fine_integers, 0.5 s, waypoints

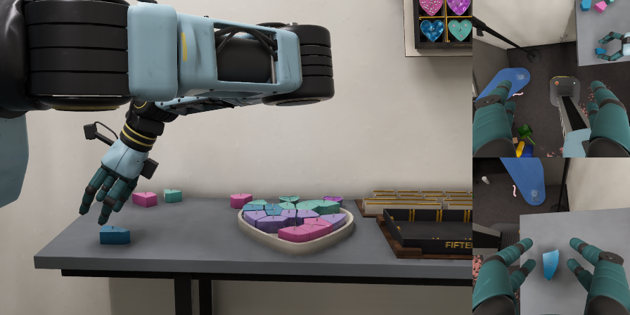R 452 -55 917, -2 50 -87, 100 5 0, 53, tips 19 -35 131, 19 35 131, -19 33 131, -19 -33 131. L 322 200 1214, 20 0 -98, 0 -100 0, 112, tips 19 66 131, 19 -66 131, -19 -66 131, -19 66 131. Base. Camera -357 -456 1197, 96 18 -22, 19 -98 -1
45242,-5466,91686,-18768,-19706,-5053,5314,1858,-3458,13113,1857,3476,13083,-1857,3311,13114,-1857,-3297,13086,32236,20027,121407,-31246,70,-3124,11170,1857,6611,13104,1857,-6609,13104,-1857,-6608,13104,-1857,6615,13101,0,0,0

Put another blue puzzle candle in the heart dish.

45164,-5469,88934,-18772,-19693,-5057,4281,1858,-2864,13117,1857,2976,13083,-1857,2811,13114,-1857,-2797,13087,32257,20042,121400,-31249,67,-3112,11170,1857,6611,13104,1857,-6609,13104,-1857,-6608,13104,-1857,6615,13101,-10,6,1
